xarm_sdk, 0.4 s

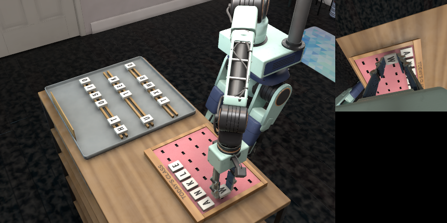R 497 454 66, 0 0 -100, 100 0 0, 41. Base. Camera 976 943 957, -38 -65 -66, -85 52 -1
arm.set_servo_cartesian([497.1, 453.7, 66.2, 179.9, 0.0, 89.8])
arm.set_gripper_position(250)
base.move(0.0, 0.0, 0.0)

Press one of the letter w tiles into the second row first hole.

arm.set_servo_cartesian([497.6, 452.5, 45.0, 179.9, 0.0, 89.8])
arm.set_gripper_position(184)
base.move(-0.2, 0.0, 0.0)
